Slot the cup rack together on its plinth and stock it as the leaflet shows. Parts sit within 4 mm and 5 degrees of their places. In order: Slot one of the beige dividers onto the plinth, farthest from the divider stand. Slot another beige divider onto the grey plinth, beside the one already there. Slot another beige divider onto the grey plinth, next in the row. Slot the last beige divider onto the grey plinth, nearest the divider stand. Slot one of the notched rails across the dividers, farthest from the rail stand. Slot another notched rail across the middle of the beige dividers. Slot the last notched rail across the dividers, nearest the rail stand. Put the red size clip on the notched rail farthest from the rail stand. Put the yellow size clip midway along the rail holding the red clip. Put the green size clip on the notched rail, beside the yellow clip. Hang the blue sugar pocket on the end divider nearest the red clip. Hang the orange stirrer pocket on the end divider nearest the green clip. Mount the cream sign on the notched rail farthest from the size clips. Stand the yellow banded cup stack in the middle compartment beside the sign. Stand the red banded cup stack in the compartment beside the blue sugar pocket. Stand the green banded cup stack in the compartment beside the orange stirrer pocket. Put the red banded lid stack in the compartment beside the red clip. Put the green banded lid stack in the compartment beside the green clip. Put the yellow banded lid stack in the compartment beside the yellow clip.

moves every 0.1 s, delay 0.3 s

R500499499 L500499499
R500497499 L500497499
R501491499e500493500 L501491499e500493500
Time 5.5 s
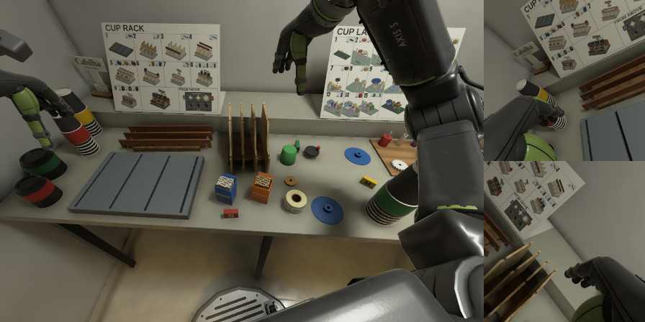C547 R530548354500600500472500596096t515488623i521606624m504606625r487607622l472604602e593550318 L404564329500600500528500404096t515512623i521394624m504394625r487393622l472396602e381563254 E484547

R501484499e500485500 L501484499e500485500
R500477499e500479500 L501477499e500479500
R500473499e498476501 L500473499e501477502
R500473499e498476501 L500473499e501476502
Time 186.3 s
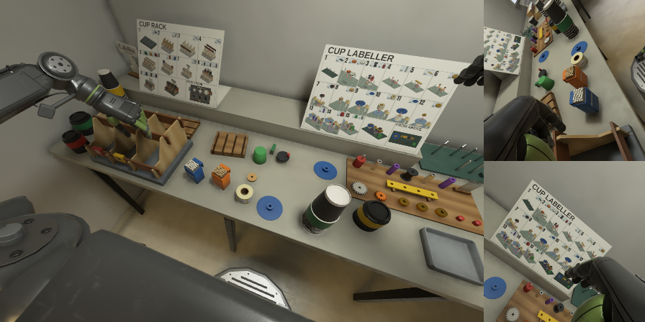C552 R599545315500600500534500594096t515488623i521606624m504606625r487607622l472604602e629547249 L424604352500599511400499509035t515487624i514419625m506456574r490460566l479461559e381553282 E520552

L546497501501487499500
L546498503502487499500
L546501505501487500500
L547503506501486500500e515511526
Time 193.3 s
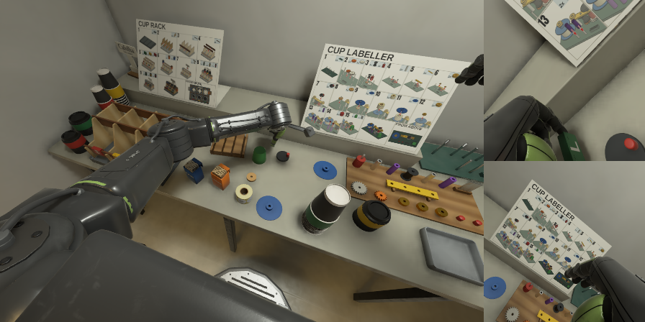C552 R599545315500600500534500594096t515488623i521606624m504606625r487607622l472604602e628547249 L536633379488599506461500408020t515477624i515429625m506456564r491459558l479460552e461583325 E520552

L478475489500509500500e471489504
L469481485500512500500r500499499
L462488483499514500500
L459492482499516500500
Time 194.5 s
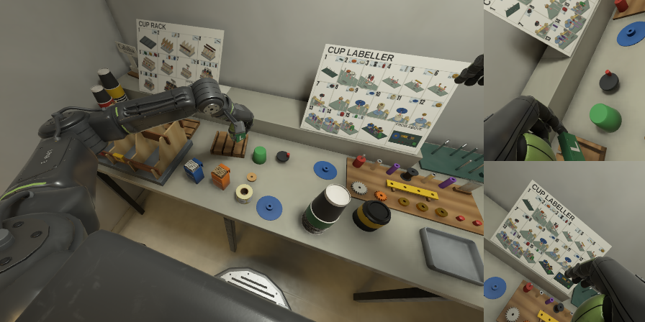C552 R599545315500600500534500594096t515488623i521606624m504606625r487607622l472604602e628547249 L502614363491599511422500437020t515477624i515429625m506455563r490458556l478459551e415572318 E520552

L459494481499517500500
L459495481499517500500
L458496484499516500500
L456497486500516500500
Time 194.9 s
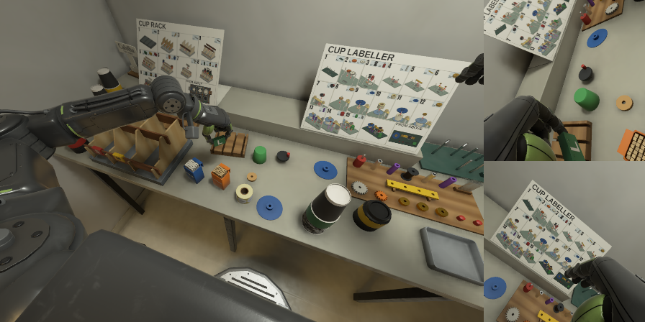C552 R599544315500600500534500594096t515488623i521606624m504606625r487607622l472604602e629547250 L482610354494599513408500460020t515477624i515429625m506455563r490458556l478459551e397565306 E520552

L453498489500517500500
L452500490499516500500
L451501493499516500500
L451502495499515500500t500488497r500499500
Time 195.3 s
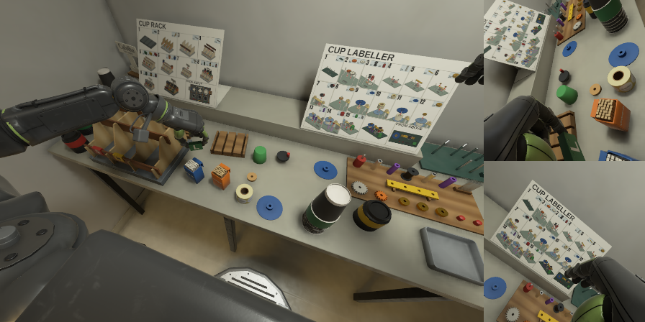C552 R599544315500600500534500594096t515488623i521606624m504606625r487607622l472604602e629547250 L464609347498599514401500484020t515477624i515429625m506455563r490458556l478459551e386558291 E520552

L452502497500514500500
L453504498500514500500
L454505499500514501500
L456506500500513501500
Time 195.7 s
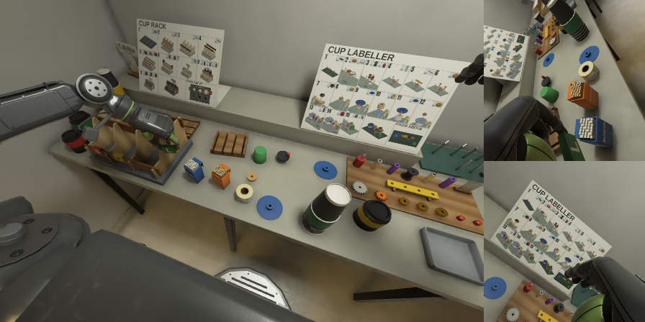C552 R599544315500600500534500594096t515488623i521606624m504606625r487607622l472604602e629547250 L443610344501599514400501506020t515477624i515429625m506455563r490457556l478458551e381552281 E520552

L461507499500511501500
L467507498499509500500
L477509499500506501500
L487512500500504501500
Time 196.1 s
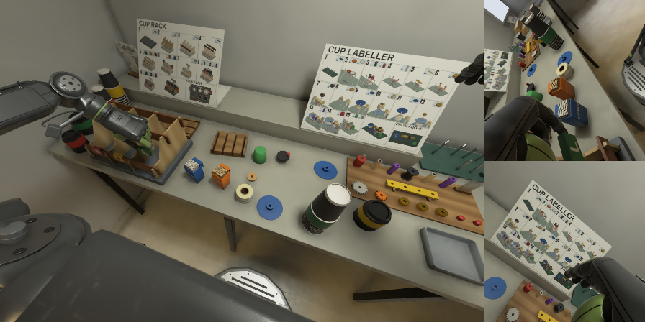C552 R599544316500600500534500594096t515488623i521606624m504606625r487607622l472604602e629547250 L424612344504599513403501526020t515477624i515429625m506455563r490457556l478458551e380551278 E520552

L494515500
L498517499
L500515499
L500510499
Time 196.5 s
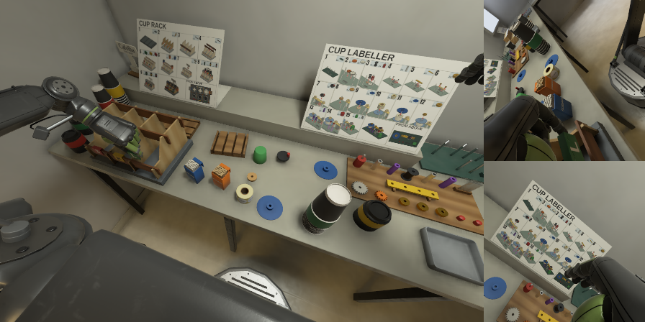C552 R599544315500600500534500594096t515488623i521606624m504606625r487607622l472604602e629547250 L415617344505599512406501534020t515477624i515429625m506455563r490457556l478458551e380552279 E520552

L500505499
L501501499
hold
hold
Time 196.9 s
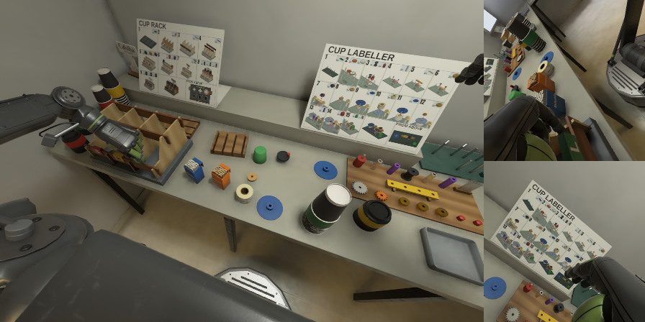C552 R599544315500600500534500594096t515488623i521606624m504606625r487607622l472604602e629547250 L415624344505599512406500534020t515477624i515429625m506455563r490457556l478458551e381553280 E520552

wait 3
L502499499
hold
hold
L501498498
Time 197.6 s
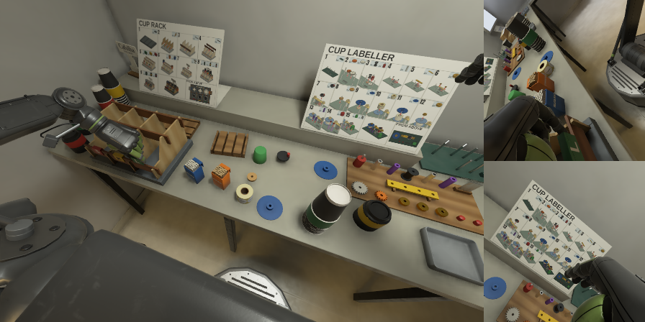C552 R599544315500600500534500594096t515488623i521606624m504606625r487607622l472604602e629547250 L415624344505599512406500534020t515477624i515429625m506455563r490457556l479458551e381553281 E520552

hold
hold
L500500499500501500500
L500501500499501500500
L501501500499501499500
